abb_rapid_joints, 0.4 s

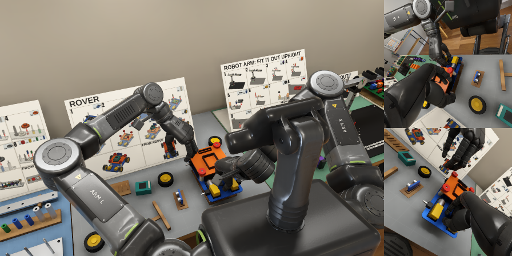R joints 121 17 -100 141 67 -88 118, 330 -11 65, 1 0 -100, 99 15 1, 1, tips 14 35 124, 16 58 125, 6 44 74, -9 40 67, -21 39 60. L joints 116 37 -97 92 139 -83 -76, 438 100 132, 0 0 -100, 62 78 0, 33, tips 15 -23 124, 24 -71 125, 6 -71 125, -10 -40 66, -21 -39 59. Torso joints 181. Base. Camera -156 249 758, 73 -23 -64, -30 -95 0
T_ROB_R: MoveAbsJ [121.5,17.5,-99.8,141.2,66.6,-88.0,117.7], vmax, fine, tool0;
T_ROB_R: g_MoveTo 0.6;
T_ROB_R: Set_thumb [14.0,35.2,124.1];
T_ROB_R: Set_index [15.8,57.9,125.4];
T_ROB_R: Set_middle [6.1,43.7,74.3];
T_ROB_R: Set_ring [-9.4,40.2,66.5];
T_ROB_R: Set_little [-21.3,39.5,59.7];
T_ROB_L: MoveAbsJ [116.2,37.2,-97.1,91.8,138.9,-82.7,-75.7], vmax, fine, tool0;
T_ROB_L: g_MoveTo 32.9;
T_ROB_L: Set_thumb [15.0,-22.6,124.2];
T_ROB_L: Set_index [23.6,-70.6,125.2];
T_ROB_L: Set_middle [6.3,-70.5,125.0];
T_ROB_L: Set_ring [-9.6,-39.7,65.6];
T_ROB_L: Set_little [-20.8,-39.0,59.4];
Set_torso [181.5];
Set_base [0.0,0.0,0.0];

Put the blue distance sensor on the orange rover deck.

T_ROB_R: MoveAbsJ [121.0,17.2,-100.5,141.1,66.3,-87.8,117.8], vmax, fine, tool0;
T_ROB_R: g_MoveTo 2.7;
T_ROB_R: Set_thumb [16.0,34.2,125.1];
T_ROB_R: Set_index [14.8,59.6,125.9];
T_ROB_R: Set_middle [5.8,43.6,74.2];
T_ROB_R: Set_ring [-9.5,40.2,66.5];
T_ROB_R: Set_little [-21.1,39.4,59.7];
T_ROB_L: MoveAbsJ [117.7,48.7,-99.6,107.9,133.0,-68.8,-57.9], vmax, fine, tool0;
T_ROB_L: g_MoveTo 33.4;
T_ROB_L: Set_thumb [15.3,-22.7,124.1];
T_ROB_L: Set_index [23.6,-71.6,125.2];
T_ROB_L: Set_middle [6.3,-71.5,125.0];
T_ROB_L: Set_ring [-9.6,-39.7,66.6];
T_ROB_L: Set_little [-20.8,-39.1,60.1];
Set_base [-0.1,0.0,0.0];
